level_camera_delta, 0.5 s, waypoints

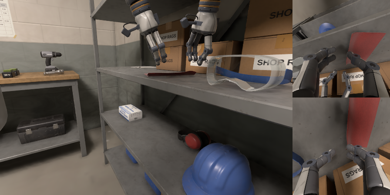R 183 1 543, -5 95 31, -26 -31 91, 26, tips 0 -22 145, 12 21 146, -12 21 146. L 42 0 518, 36 92 14, -18 -8 98, 26, tips 0 22 146, 12 -21 146, -12 -21 146. Camera 1018, 0 26 97, 100 1 0

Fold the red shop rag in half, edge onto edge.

R364488442478501493501t500500500i500500500m500500500 L385478572490492521500t500500500i500500501m500500501
